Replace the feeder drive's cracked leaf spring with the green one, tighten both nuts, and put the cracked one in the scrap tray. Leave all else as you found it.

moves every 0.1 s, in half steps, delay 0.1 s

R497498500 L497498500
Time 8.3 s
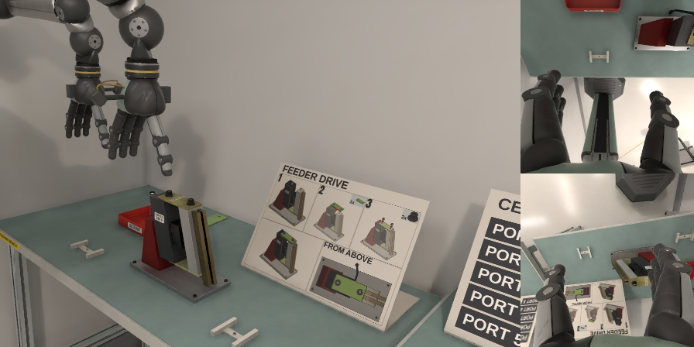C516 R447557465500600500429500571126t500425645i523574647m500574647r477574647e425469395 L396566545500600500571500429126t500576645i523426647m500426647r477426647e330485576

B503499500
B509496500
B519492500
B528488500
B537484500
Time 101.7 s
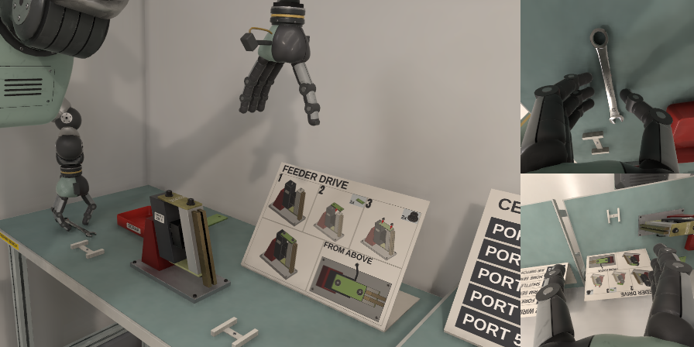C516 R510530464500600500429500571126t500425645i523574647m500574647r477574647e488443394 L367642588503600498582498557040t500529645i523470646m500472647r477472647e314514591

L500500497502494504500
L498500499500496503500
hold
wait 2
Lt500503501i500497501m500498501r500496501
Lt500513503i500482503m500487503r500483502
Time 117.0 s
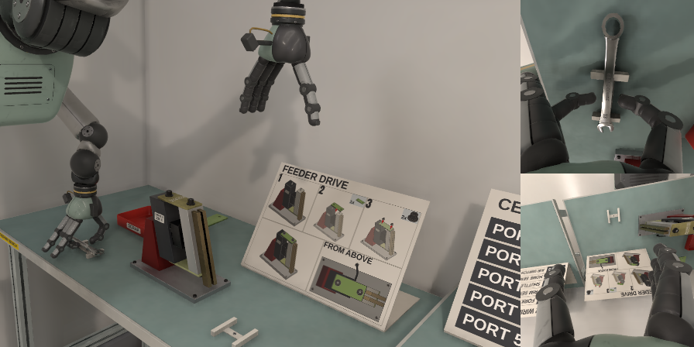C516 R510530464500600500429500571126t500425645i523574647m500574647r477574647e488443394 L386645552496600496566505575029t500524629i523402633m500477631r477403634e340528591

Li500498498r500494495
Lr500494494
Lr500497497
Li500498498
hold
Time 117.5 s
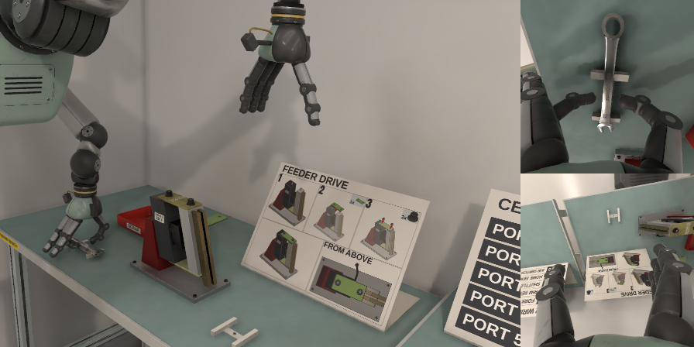C516 R510530464500600500429500571126t500425645i523574647m500574647r477574647e488443394 L386645552496600496566505575030t500525628i523404635m500477631r477400632e340528591

Li500497497
hold
Li500495496r500497498
hold
L501498498r500496496
L501496498501500498500i500496496r500498498
L502494497502500497500i500496497
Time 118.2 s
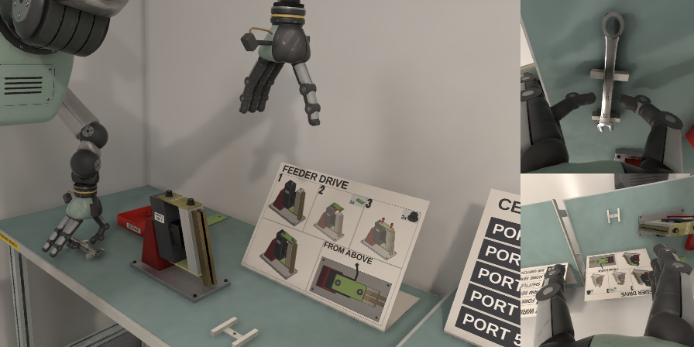C516 R510530464500600500429500571126t500425645i523574647m500574647r477574647e488443394 L386644552496600496566505575030t500525628i523401632m500477631r477398630e340528591

L502492497502500497500
L504488495502500497500i500496496
L505488496504500495500i500498498
L502490497
L501494496502500497500
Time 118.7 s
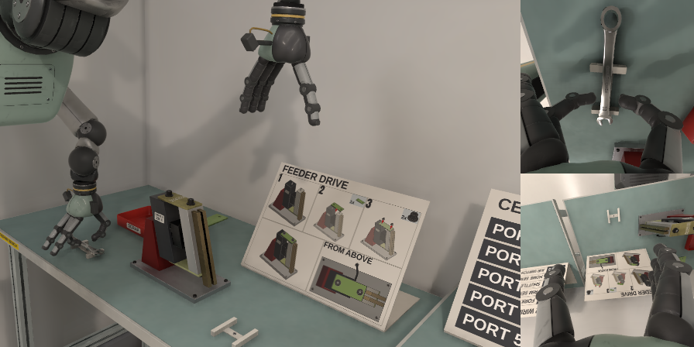C516 R510530464500600500429500571126t500425645i523574647m500574647r477574647e488443394 L388642551500600499566501575030t500525628i523397629m500477631r477397629e340528592

L500496497
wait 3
Lt500502503i500502502m500498502r500501501
Lt500511511i500508507m500488511r500508507
Lt500528518i500518513m500469517r500518513
L498498499t500541515i500521514m500461514r500522514
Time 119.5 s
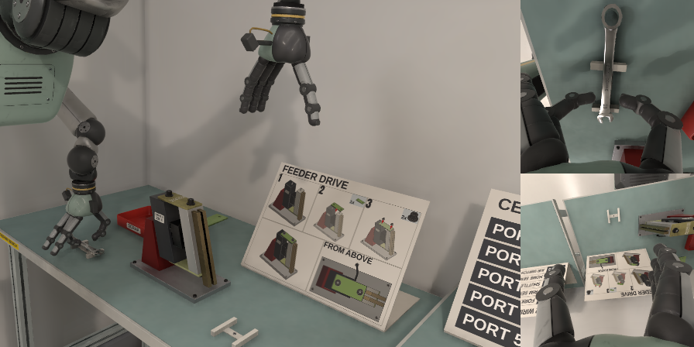C516 R510530464500600500429500571126t500425645i523574647m500574647r477574647e488443394 L388641551501600500566500575036t500527632i523399630m500474634r477399630e339527592

Lt500541507i500519511m500465506r500518511
Li500515507r500514507
Lm500489499
Lm500494499
Lm500496499
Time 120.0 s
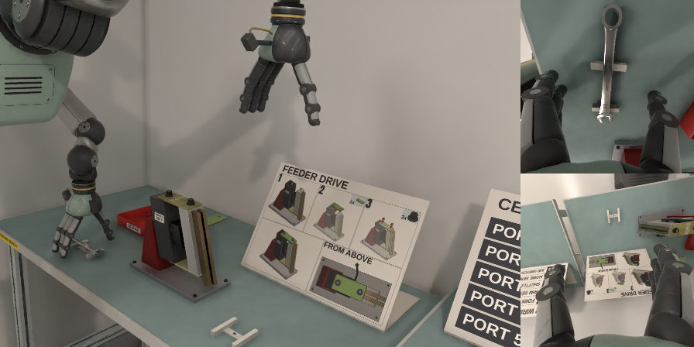C516 R510530464500600500429500571126t500425645i523574647m500574647r477574647e488443394 L388641551501600500566500575126t500574646i523424646m500430648r477424646e339527592

Lt500498499i500504500m500503499r500505500
Lt500494500i500507500m500508500r500508500
Lt500491500i500510500m500510500r500510500
Lt500490500i500510500m500511500r500510500
Lt500491499i500510499m500511499r500510499
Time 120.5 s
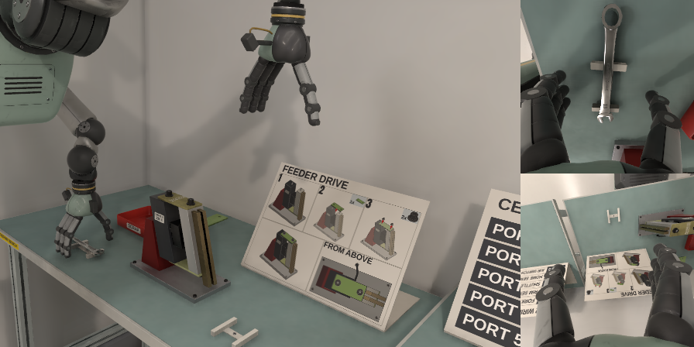C516 R510530464500600500429500571126t500425645i523574647m500574647r477574647e488443394 L388641551501600500566500575114t500568646i523435647m500436647r477435647e339527592

Lt500492499i500511499m500511499r500510499
Lt500494500i500511500m500510500r500510500
Lt500494500i500511500m500510500r500510500
Lt500493500i500511500m500511500r500511500
Lt500491500i500512500m500512500r500511500
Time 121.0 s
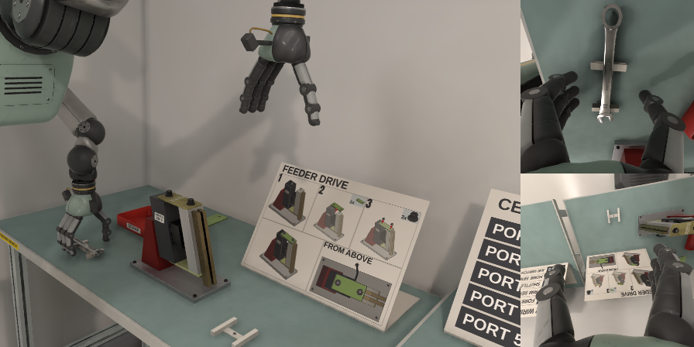C516 R510530464500600500429500571126t500425645i523574647m500574647r477574647e488443394 L388641551501600500566500575089t500558645i523451646m500452647r477450647e339527592

Lt500491499i500512500m500512500r500512500
Lt500490499i500512500m500512500r500512500
Lt500490500i500512500m500512500r500512500
Lt500490500i500512500m500512500r500512500
Lt500490500i500512500m500512500r500512500
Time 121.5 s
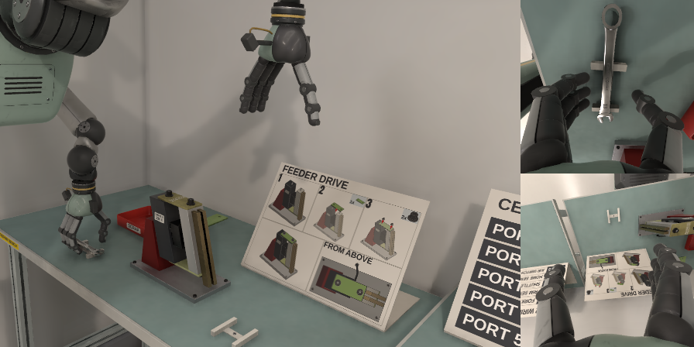C516 R510530464500600500429500571126t500425645i523574647m500574647r477574647e488443394 L388641551501600500566500575059t500546645i523468646m500469647r477467647e339527592

Lt500490500i500510500m500505500r500511500
Lt500489500i500505500m500505500r500505500
Lt500488500i500504500m500503500r500505500
Lt500488500m500503500
Li500500501m500501500r500501500
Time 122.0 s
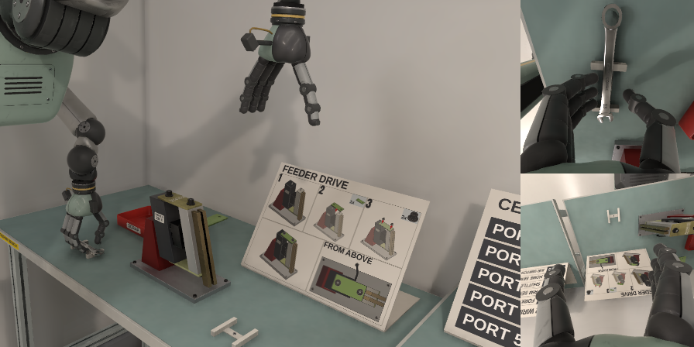C516 R510530464500600500429500571126t500425645i523574647m500574647r477574647e488443394 L388641551501600500566500575035t500532645i523479646m500479647r477478647e339527592

Lt500494498i500504499m500504499r500504499
Lt500499500i500501500m500501500r500501500
Lt500497500
Lt500496500i500501500m500501500r500502500
Lt500489497i500505499m500505499r500505499
Lt500499500i500499500m500499500r500499500
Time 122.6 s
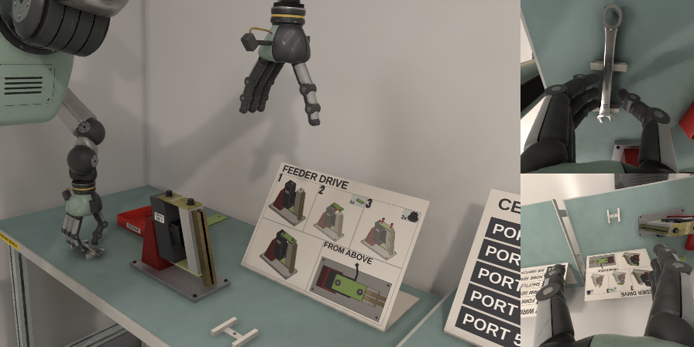C516 R510530464500600500429500571126t500425645i523574647m500574647r477574647e488443394 L388641551501600500566500575024t500523645i523481646m500481646r477482647e339527592

Lt500500501
hold
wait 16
L498500499
L497502498500498500500
hold
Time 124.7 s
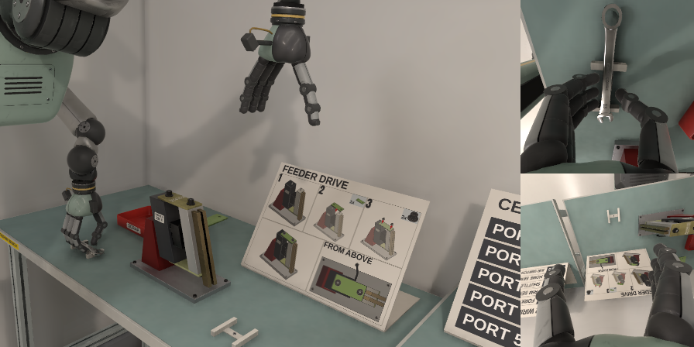C516 R510530464500600500429500571126t500425645i523574647m500574647r477574647e488443394 L388641551501600500566500575024t500522645i523480646m500480646r477480647e339527592

L500502497
L501500498502500501500
L500500500
hold
hold
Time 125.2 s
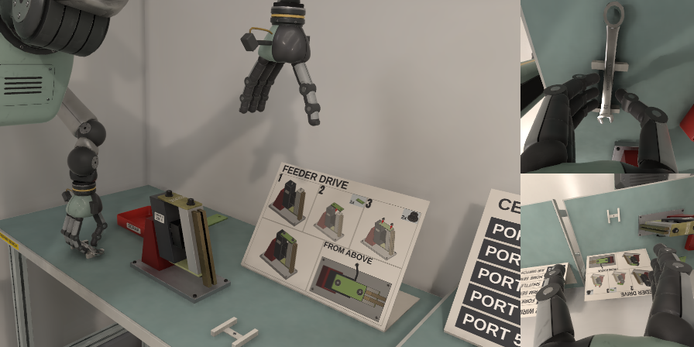C516 R510530464500600500429500571126t500425645i523574647m500574647r477574647e488443394 L388642551500600500566500575024t500522645i523480646m500480646r477480647e340528591

Lt500498500i500501500m500501500r500502500
Lt500494500i500505500m500504500r500505500
hold
Lt500494500i500505500m500504500r500505500
Lt500494500i500505500m500504500r500505500
Lt500495500i500505500m500504500r500505500
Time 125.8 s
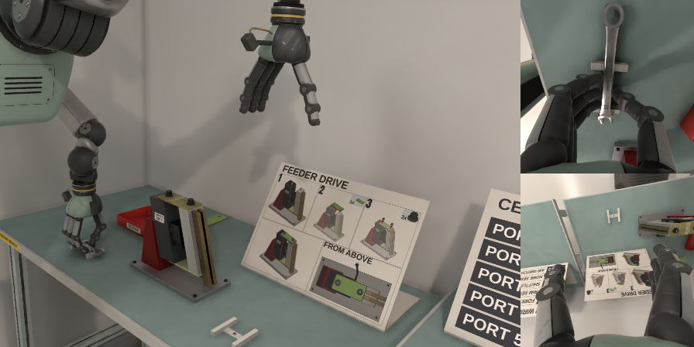C516 R510530464500600500429500571126t500425645i523574647m500574647r477574647e488443394 L388642551500600500566500575014t500516645i523485646m500484646r477485647e340528591

Lt500499500i500502500m500504500r500501500
Lt500500499i500500499m500504500
Lt500494498i500503499m500501500r500503499
Lt500487495i500506498m500503499r500507498
Lt500481492i500509497m500506497r500510496
Lt500481491i500510496m500508496r500510496
Lr500511496
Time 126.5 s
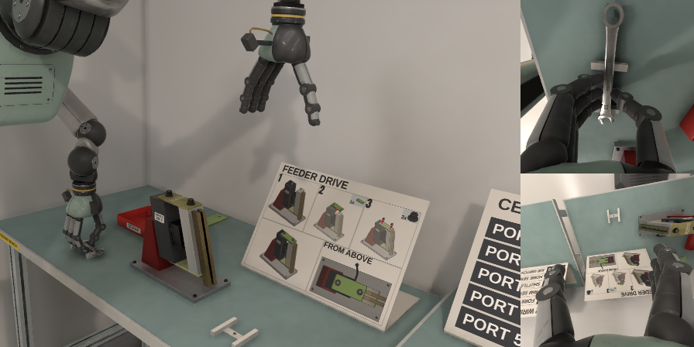C516 R510530464500600500429500571126t500425645i523574647m500574647r477574647e488443394 L388642551500600500566500575009t500514645i523487647m500486647r477487647e340528591

Lt500483492
Lm500508497
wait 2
L498498499
L498496499
L498492499
L500488497
L501488496e508492503
L505492494
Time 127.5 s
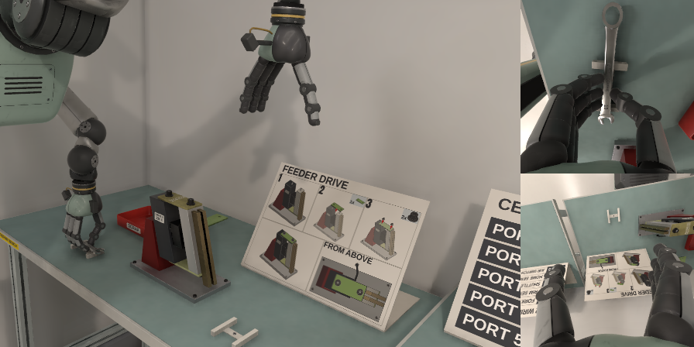C516 R510530464500600500429500571126t500425645i523574647m500574647r477574647e488443394 L388641550500600500566500575009t500513645i523487647m500487646r477487647e340528592

L506494492
L507496491
L507498491
L506500492
L506500492
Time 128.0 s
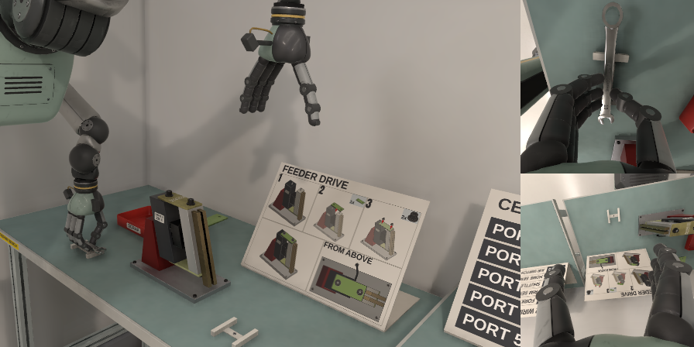C516 R510530464500600500429500571126t500425645i523574647m500574647r477574647e488443394 L390640548500600500566500575009t500513645i523487647m500487646r477487647e343528592

L507498491
L506496492
L506498492
L505500494
L502504494
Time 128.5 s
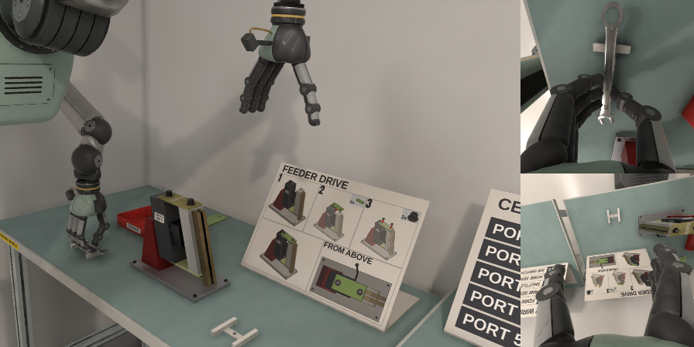C516 R510530464500600500429500571126t500425645i523574647m500574647r477574647e488443394 L392640547500600500566500575009t500513645i523487647m500487646r477487647e346529591

L500506497
L498504499
L498502499
hold
hold
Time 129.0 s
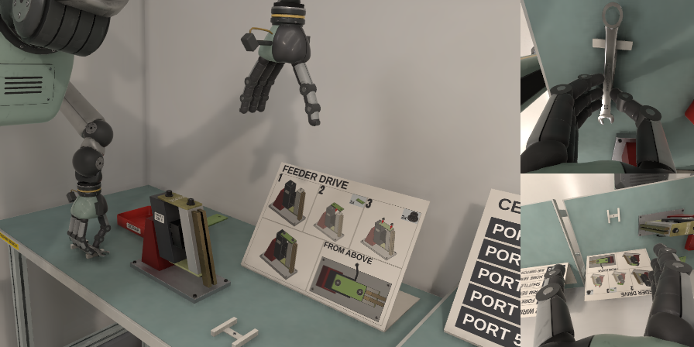C516 R510530464500600500429500571126t500425645i523574647m500574647r477574647e488443394 L393641546500600500566500575009t500513645i523487647m500487646r477487647e347530591

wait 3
L499498502
hold
hold
L497500500t500485494i500509497r500510496
Lt500493498i500504499m500503499r500505499
Lt500501500i500499500m500499500r500499500
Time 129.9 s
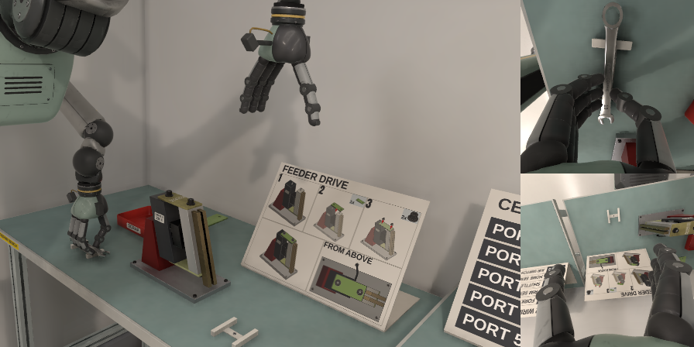C516 R510530464500600500429500571126t500425645i523574647m500574647r477574647e488443394 L393641546500600500566500575009t500513645i523487647m500487646r477487647e347530591

hold
Lm500499500
Lt500500499i500499500m500499500r500498500
Lt500501499i500498500m500498500r500497500
Lt500506499i500495500m500494500r500493500
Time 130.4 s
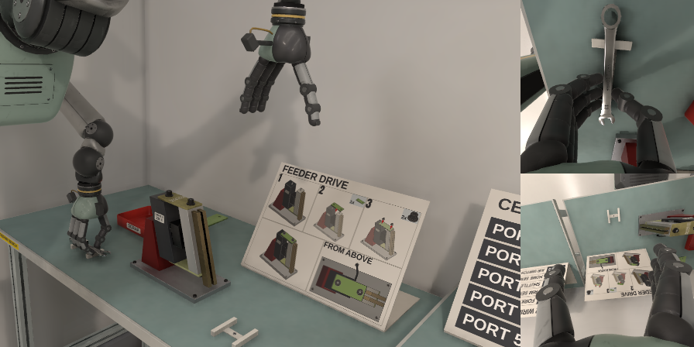C516 R510530464500600500429500571126t500425645i523574647m500574647r477574647e488443394 L393641546500600500566500576013t500515645i523485647m500485646r477486647e347530591

Lt500509500i500493500m500492500r500490500
Lm500494500r500489500
Lt500505500i500497500m500497500r500491500
Lt500502500
hold
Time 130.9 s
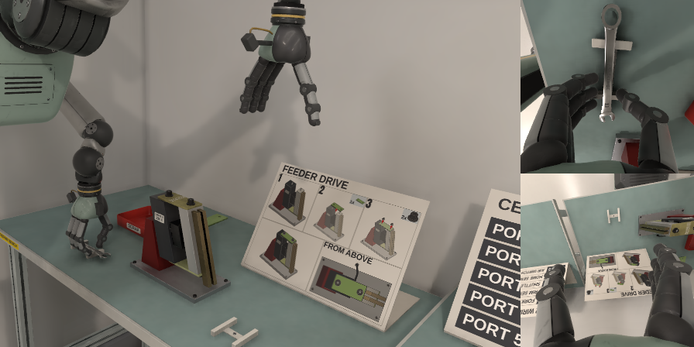C516 R510530464500600500429500571126t500425645i523574647m500574647r477574647e488443394 L393641546500600500566500576027t500523645i523478647m500478646r477476646e347530591

Lr500499500
Lr500503500
Lr500504500
Lr500504500
hold
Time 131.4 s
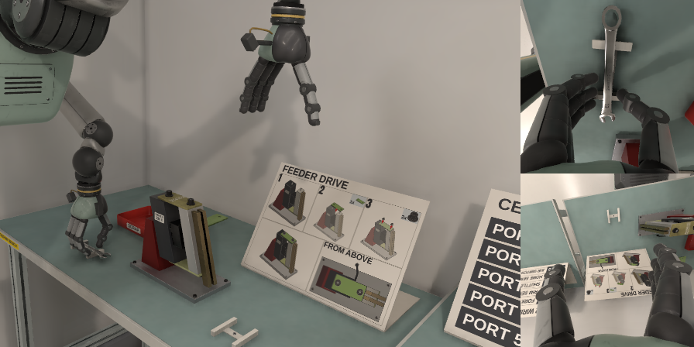C516 R510530464500600500429500571126t500425645i523574647m500574647r477574647e488443394 L393641546500600500566500575028t500524645i523478647m500478646r477476647e347530591

Lr500503500
hold
L500496500501498498500r500503500
L500492500501496498500r500504499
L499488502500494500500
L496482502500490500500r500505499
L489484504500482500500r500501500
L487492507500474497500r500499500
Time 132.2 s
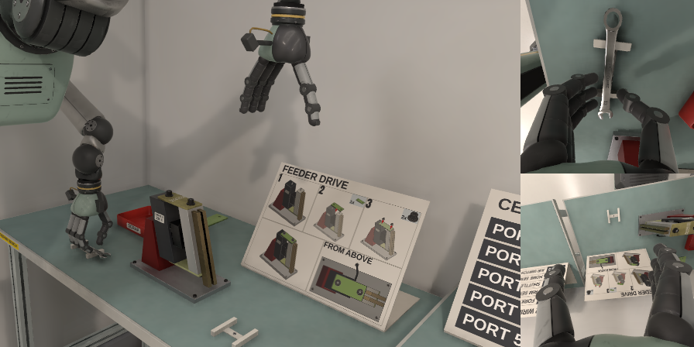C516 R510530464500600500429500571126t500425645i523574647m500574647r477574647e488443394 L393639546500600500562500579028t500524645i523478647m500478646r477479646e346529591

L483496512500474497500
L482496514500478500500
L485496513500484500500
L488498509500488500500
R498498499 L494498505500462500500
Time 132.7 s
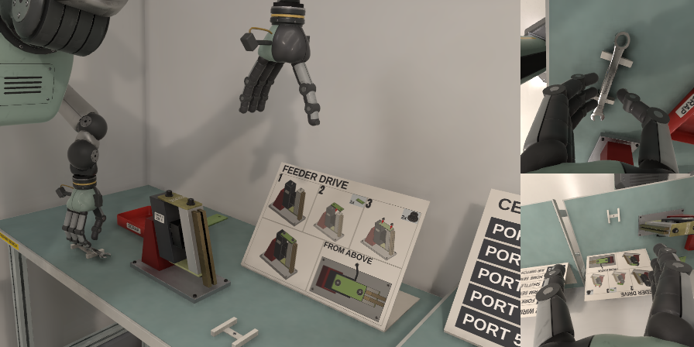C516 R510530464500600500429500571126t500425645i523574647m500574647r477574647e488443394 L389637550501600501544499590028t500524645i523478647m500478646r477479646e339527592

L497500500500426500500e494506498
L498500499500404500500
L497500500500398500500
L497500500498394499500
L497500500498398499500e488510493
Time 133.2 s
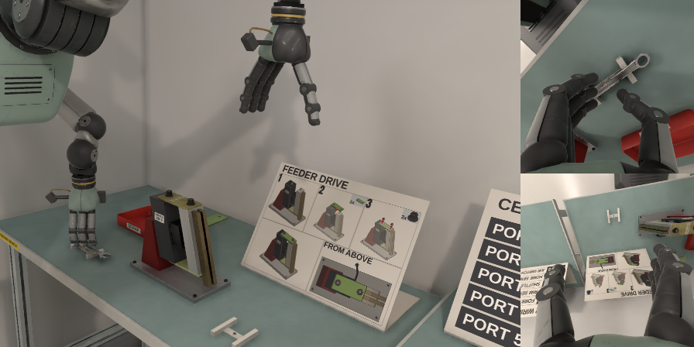C516 R510530464500600500429500571126t500425645i523574647m500574647r477574647e488443394 L388637550500600501479499598028t500524645i523478647m500478646r477478646e336529591

L497498500500398500500
L498498499500398500500
L497500498500398500500
L498500499498396499500e492510494
L500498500498396499500
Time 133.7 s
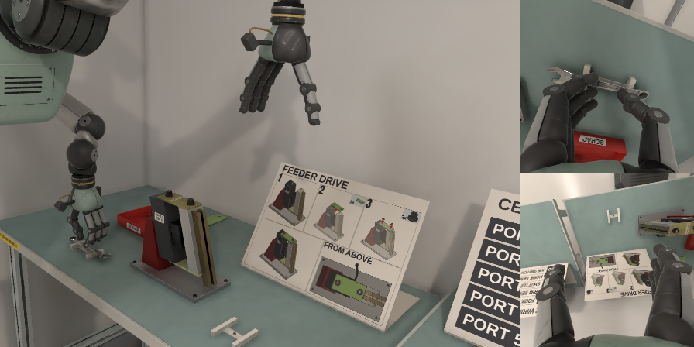C516 R510530464500600500429500571126t500425645i523574647m500574647r477574647e488443394 L388637550500600501408500538028t500524645i523478647m500478646r477478646e332533588

L500498500500398500500
L498498499500396500500
L498500499500396500500
L498502499500420500500e495506496
L498504499500454500500
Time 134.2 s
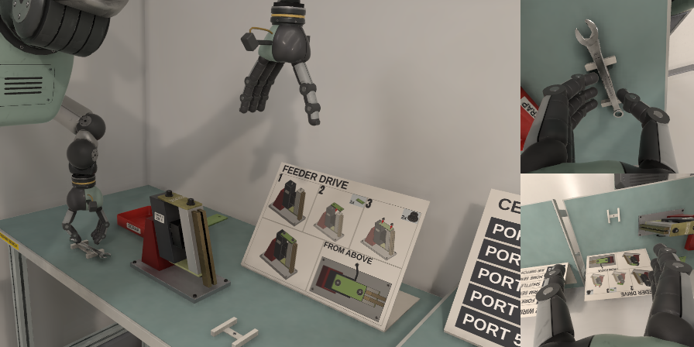C516 R510530464500600500429500571126t500425645i523574647m500574647r477574647e488443394 L388637550500600500417500445028t500524645i523478647m500478646r477478646e329536586

L500504500500472500500
L498506499500478500500
L498504499501484498500
L498502499
hold
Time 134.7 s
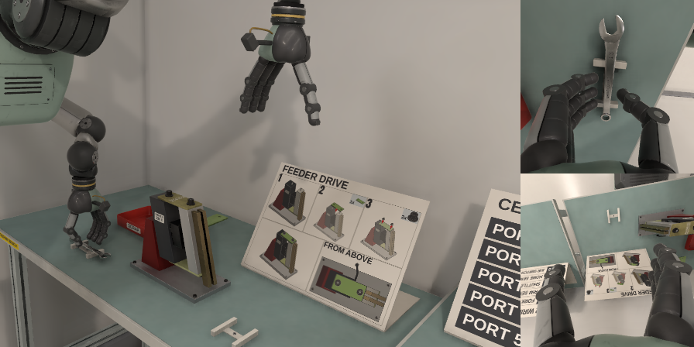C516 R510530464500600500429500571126t500425645i523574647m500574647r477574647e488443394 L388639550500600500437500422028t500524645i523478647m500478646r477478646e329537585

hold
hold
L497500500
L496502499
L497506498
L498508499499500502500
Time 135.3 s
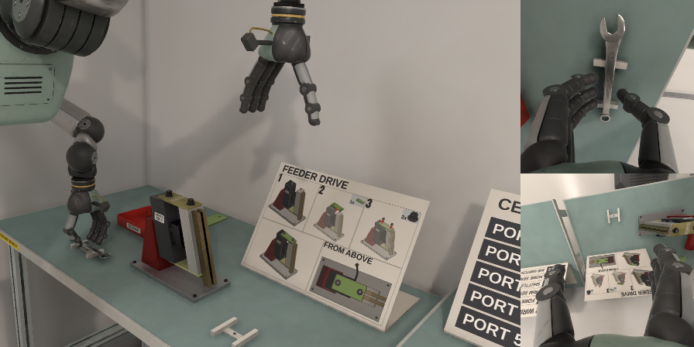C516 R510530464500600500429500571126t500425645i523574647m500574647r477574647e488443394 L388639550500600500437501422028t500524645i523478647m500478646r477478646e329538585

L498508499
L498508499
L498508499500502500500
L498508499
hold
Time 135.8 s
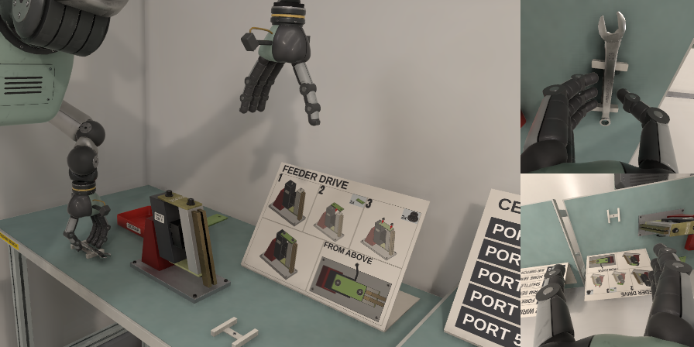C516 R510530464500600500429500571126t500425645i523574647m500574647r477574647e488443394 L388642550499600500437500423028t500524645i523478647m500478646r477478646e329539585

L500502497
hold
hold
L497498500
hold
Lt500498500i500503500m500501500r500501500
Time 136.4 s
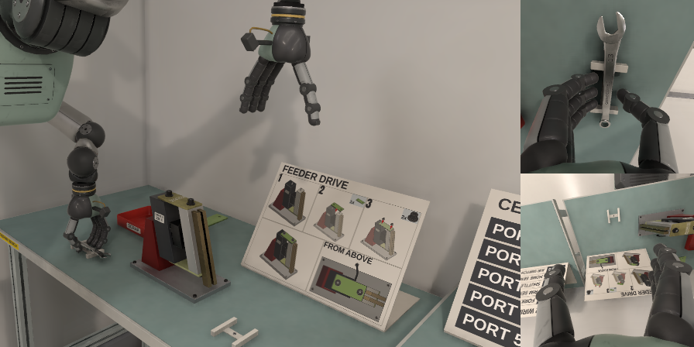C516 R510530464500600500429500571126t500425645i523574647m500574647r477574647e488443394 L388642550500600500437500423028t500524645i523478647m500478646r477478646e329539585

Lt500495500i500506500m500505500r500504500
L501498498
Lt500495500i500506500r500504500
Lt500495500i500506500m500505500r500504500
Lt500495500i500506500m500505500r500504500
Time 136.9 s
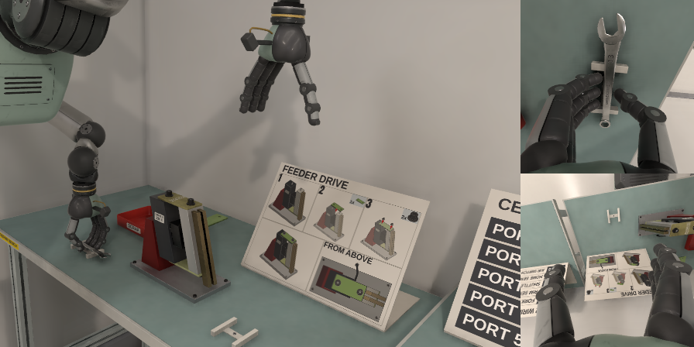C516 R510530464500600500429500571126t500425645i523574647m500574647r477574647e488443394 L388642550500600500437500423019t500519645i523485647m500482646r477482646e330539585

Lt500495500i500506499r500504500
Lt500498500i500502499m500505500r500504500
Lt500501500m500505500r500505500
Lm500505500r500499500
Lt500492497i500504499m500502499r500502499
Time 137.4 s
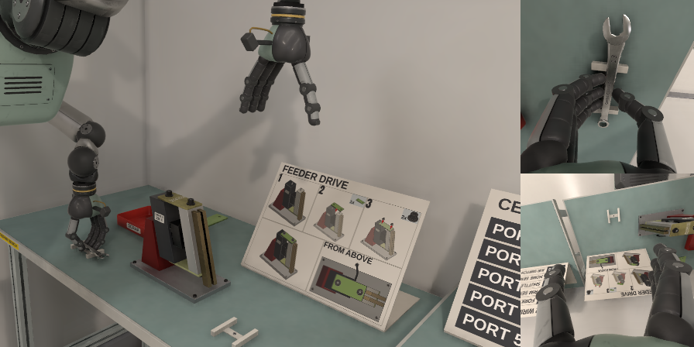C516 R510530464500600500429500571126t500425645i523574647m500574647r477574647e488443394 L388642550500600500437500423011t500517645i523488647m500488647r477487647e330539585

Lt500483493i500508497m500504497r500506497
Lt500478490i500511496m500507496r500509496
Lt500481491m500509496
Lr500510496
Re496508502 L498498499e499508504
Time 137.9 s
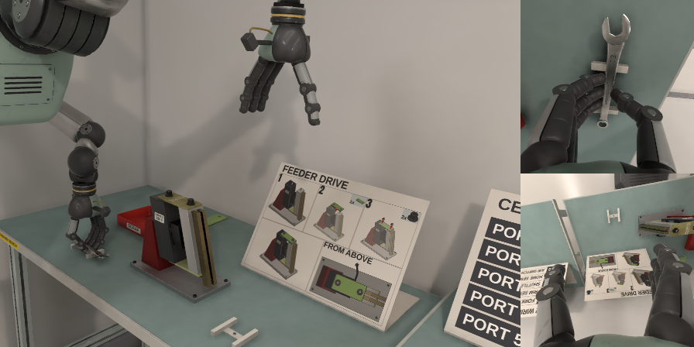C516 R510530464500600500429500571126t500425645i523574647m500574647r477574647e488443394 L388642550500600500437500423008t500514644i523489646m500488646r477487646e330539585

L497492500t500483492
L497482500
L500470500500502500500
L500458500500504500500
L500442503500510500500
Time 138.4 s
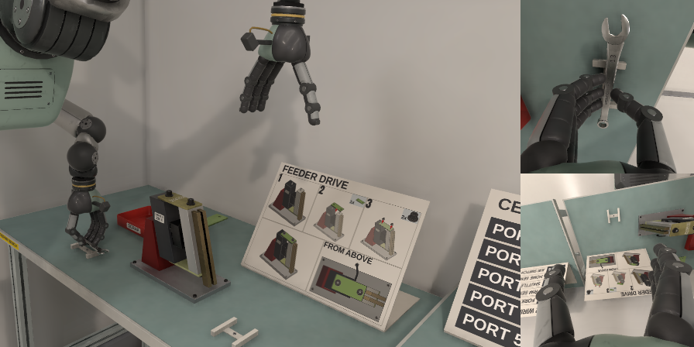C516 R510530464500600500429500570126t500425645i523574647m500574647r477574647e488444394 L388638550500600500436500423008t500514644i523489647m500488646r477487646e329539586

L504432505500516500500
L511426509500524500500e525454527
L518424509499530502500e540438533
L529424512499534502500e549434531
L536428513499534502500e555432527
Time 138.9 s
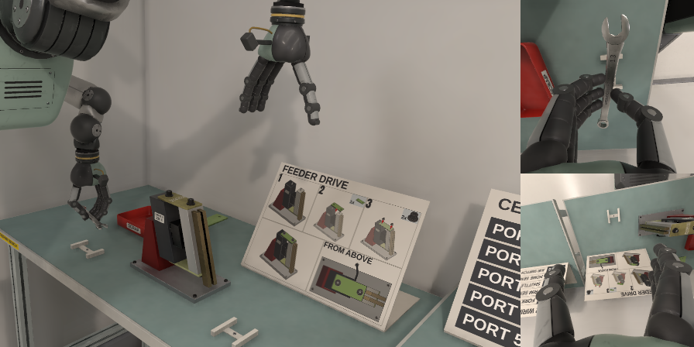C516 R510530464500600500429500571126t500425645i523574647m500574647r477574647e488444394 L392619552500600500421500438008t500514644i523489647m500488646r477487646e333528591

L542430515500534500500e557428524
L545436517500534500500e556428519
L549440518500534500500e556426513
L549446515500532500500e554428506
L551454512500532500500e557428501
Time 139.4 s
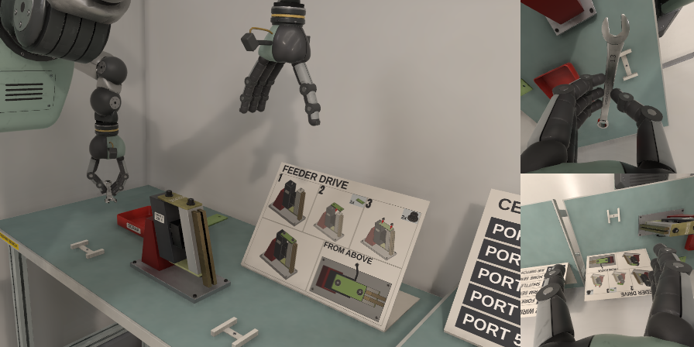C516 R510530464500600500429500570126t500425645i523574647m500574647r477574647e487444394 L404601557500600500406500466008t500514644i523489647m500488646r477487646e347509597

L551464509499532502500e558434497
L554468506500534500500i500512495e556442493
Re505494504 L559468505500534500500
L560472504500534500500e551474486
Re499504504 L561474499498534499500e553466483
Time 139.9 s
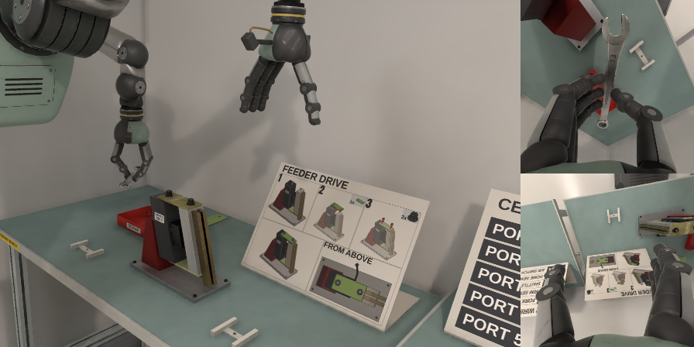C516 R510531464500600500429500571126t500425645i523574647m500574647r477574647e488443394 L420592559499600500400499497008t500514644i523489646m500488646r477487646e362493596

L564474496500532497500e560456478
L566484493501532498500
L561492489500534500500
L563486488500534500500
L559488485501532498500
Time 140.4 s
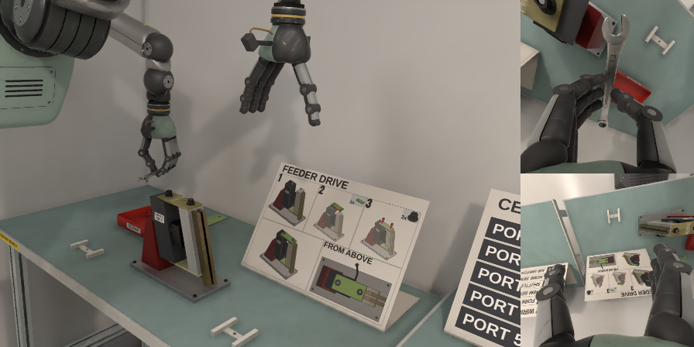C516 R510530464500600500429500571126t500425645i523574647m500574647r477574647e488443394 L438588558499600500404499529008t500514644i523489646m500488646r477487646e378485591

L558492481500534497500
L554498479498534499500e554494466
L558502477500534500500
L560504471501532498500
L558506464501532498500
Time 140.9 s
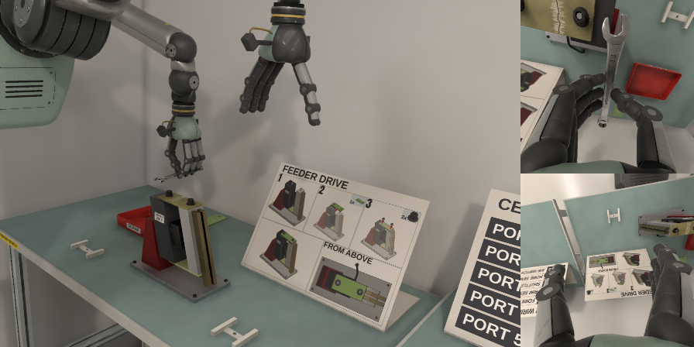C516 R510530464500600500429500571126t500425645i523574647m500574647r477574647e488443394 L454587553499600500418499557008t500514644i523489646m500488646r477487646e392484582

L550506465500528500500
L538506474500522500500
L523504483500514497500
L510502490500508497500
hold
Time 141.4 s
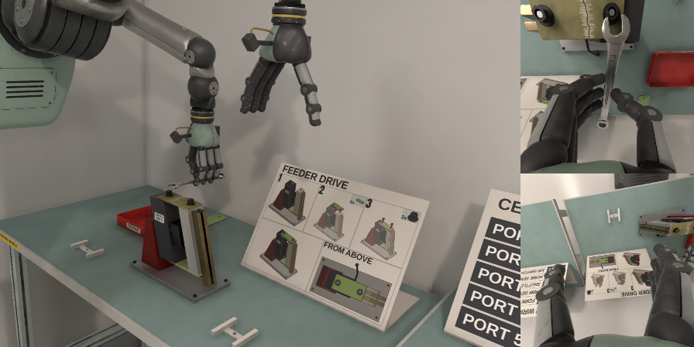C516 R510530464500600500429500571126t500425645i523574647m500574647r477574647e488443394 L466589545500600500432500573008t500514644i523489646m500488646r477487646e404485573

hold
hold
L498498499
hold
L497500500
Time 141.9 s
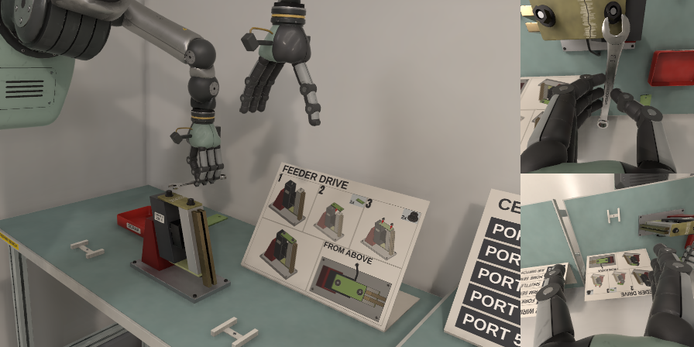C516 R510530464500600500429500571126t500425645i523574647m500574647r477574647e488443394 L466589545500600500432500574008t500514644i523489646m500488646r477487646e405485572

L497500500t500484493
L497502500
L498504499
L498506499
L497506500
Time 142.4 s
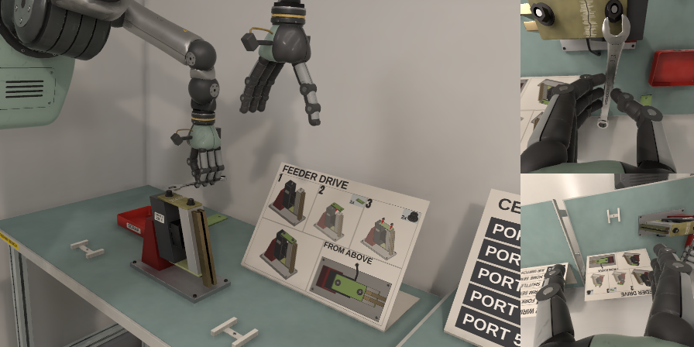C516 R510530464500600500429500571126t500425645i523574647m500574647r477574647e488443394 L467590545500600500432500574008t500514644i523489646m500488646r477487646e405486572

L497506500
L497508500
L497506500
L497504500
hold
